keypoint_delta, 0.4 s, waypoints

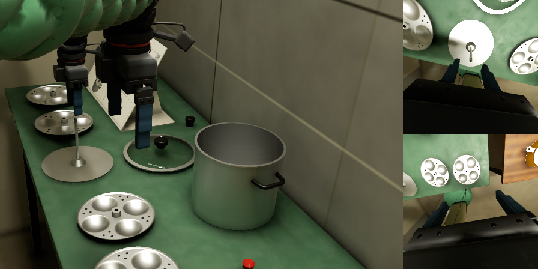R -92 333 664, 0 100 0, 48 0 -88, 110. L -294 527 1129, 0 100 0, 48 0 -88, 50. Base. Camera 1485, 3 46 89, 100 -7 0

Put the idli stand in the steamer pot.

R500500500500500500500500500 L500570502490500517509500482 B500500500
